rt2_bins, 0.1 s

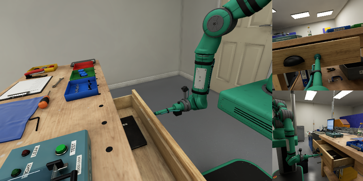R 343 446 763, -1 100 0, 100 1 0, 40. Camera -185 621 1173, 87 -24 -43, -31 -95 -10

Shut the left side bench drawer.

0 128 147 128 128 128 128 0
